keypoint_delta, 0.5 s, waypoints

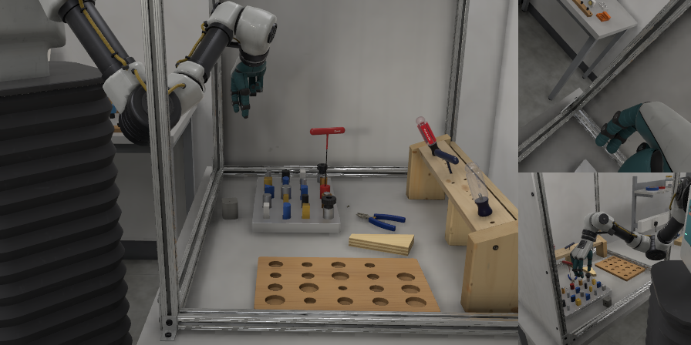R -41 307 1382, 1 100 0, -22 0 98, 44, tips 15 17 125, 24 76 126, 6 77 125, -10 40 66, -21 39 59. Base. Camera 1315, 0 32 95, 100 1 0

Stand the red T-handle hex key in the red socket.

R482503503500500496497500505t500500499i500500500m500499500r500501500l500500500 B500500500
